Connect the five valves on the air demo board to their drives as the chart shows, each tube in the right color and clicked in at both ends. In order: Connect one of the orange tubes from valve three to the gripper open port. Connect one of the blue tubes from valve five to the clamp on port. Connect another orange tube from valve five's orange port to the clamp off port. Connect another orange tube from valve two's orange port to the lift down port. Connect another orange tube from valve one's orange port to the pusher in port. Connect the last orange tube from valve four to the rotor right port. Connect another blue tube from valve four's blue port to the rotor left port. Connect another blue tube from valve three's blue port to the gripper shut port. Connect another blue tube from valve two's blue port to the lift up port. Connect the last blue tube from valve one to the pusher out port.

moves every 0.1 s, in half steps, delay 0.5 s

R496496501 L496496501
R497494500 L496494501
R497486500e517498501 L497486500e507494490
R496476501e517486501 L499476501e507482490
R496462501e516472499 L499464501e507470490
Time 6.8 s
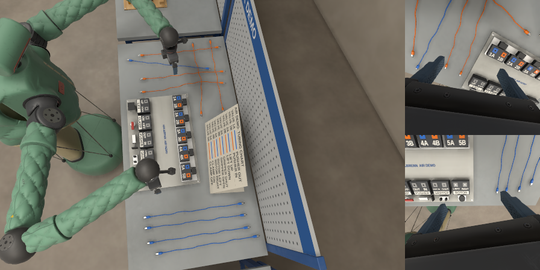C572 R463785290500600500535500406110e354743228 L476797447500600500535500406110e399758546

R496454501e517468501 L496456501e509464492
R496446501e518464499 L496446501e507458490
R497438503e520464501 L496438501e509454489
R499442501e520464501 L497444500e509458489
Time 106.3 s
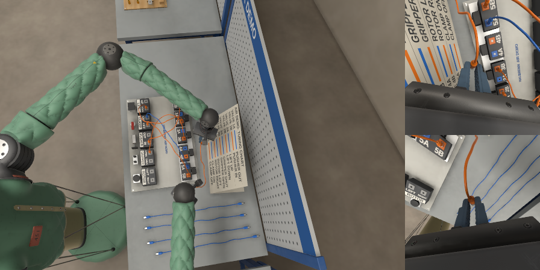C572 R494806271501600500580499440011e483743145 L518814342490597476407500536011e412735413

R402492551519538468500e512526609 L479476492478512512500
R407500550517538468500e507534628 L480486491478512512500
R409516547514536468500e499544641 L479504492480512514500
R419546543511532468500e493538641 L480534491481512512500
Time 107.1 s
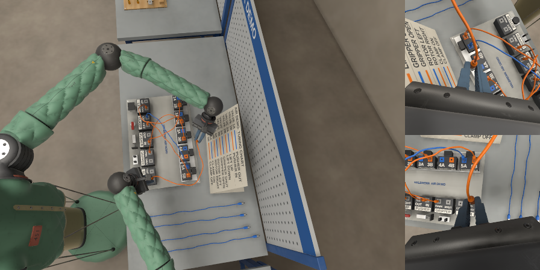C572 R456800294547586520539500408011e486753171 L511802340470581450415500552011e410738414

R524576502503504497500e492536497 L466572491
R532554502501502499500e496524487 L461552490500502500500
R532536502e499512487 L461536493
R527520505e500502492 L466520493
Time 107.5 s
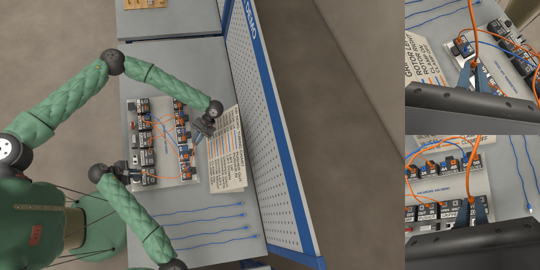C572 R443814302567573513519500402011e485754200 L508814340460572444419500558011e413746412

R518512502 L476510495
R511504500 L486504497
hold
hold
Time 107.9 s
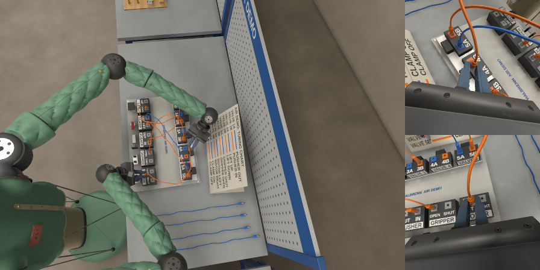C572 R447831303570571511515500401011e483760202 L502831338458571443420500559011e411753412

hold
hold
hold
hold
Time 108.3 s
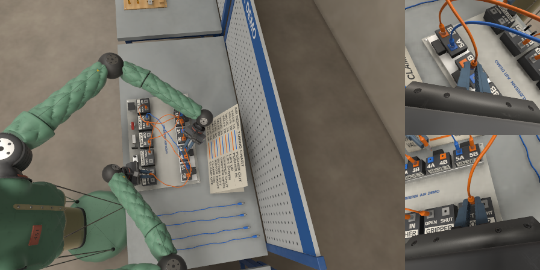C572 R452835304570571511515500401011e483761200 L497834338458571443420500560011e408754413

hold
hold
hold
R497498497
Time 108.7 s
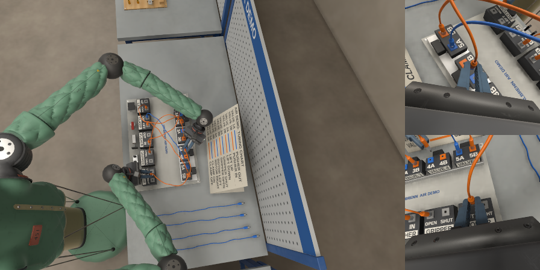C572 R452834304570571511515500401011e483761200 L497834338458571444420500560011e408754413

R497498491 L499496490
R499498484500502500500 L501498483
R502498476 L502498473
R502498473500502500500 L504498472
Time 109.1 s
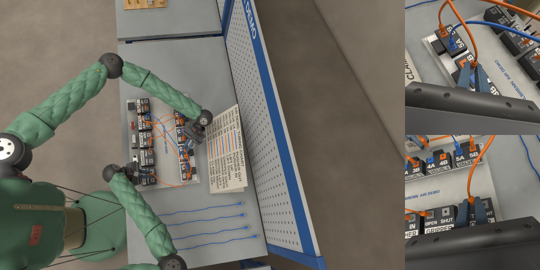C572 R452834304570571511515500401011e483761200 L497834338458571443420500560011e408754413

R502498476 L504496475
R499496484e502496490 L501496483
Re501494499 L499496490499500499500
R497496497
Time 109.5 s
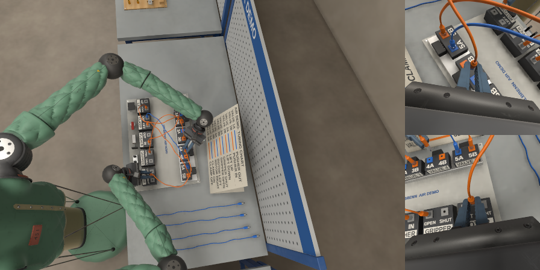C572 R452835303570571511515500401011e483761199 L497834336458571444420500560011e408755413

hold
hold
hold
hold
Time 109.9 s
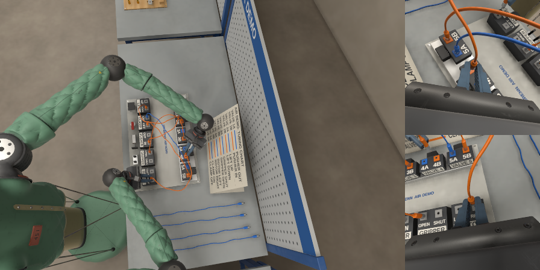C572 R453835298570571510514500401011e484761195 L498835332458571444420500560011e410755412

hold
L497496497
hold
hold
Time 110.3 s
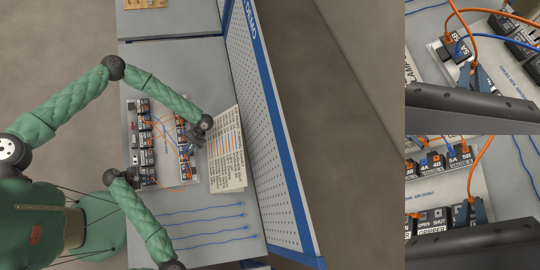C572 R452835298570571510514500401011e484760196 L498835332458571443420500560011e410756412

hold
R499504499 L499504499
R499514499500500497500 L499516499
R497522497500500494500 L499526499500500503500
R497526497 L499528499
R497526497 L499526499
R499520499 L497518500
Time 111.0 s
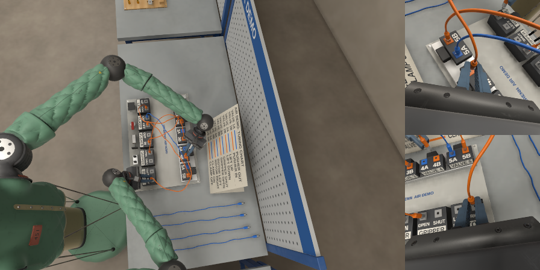C572 R452834298570571510514500401011e484760196 L498835331458571443420500560011e410756412

R499512499 L497512497
R499512499 L497512497
R499510499 L497512497
R499510499500500503500 L497512497
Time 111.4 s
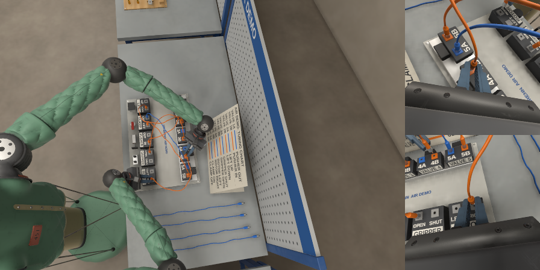C572 R452839298572569510514500401011e483763196 L498840331457570443420499560011e411759410

R499510499 L497514497
R499512499 L497514497
R499514499 L497514497503500497500
L497510497
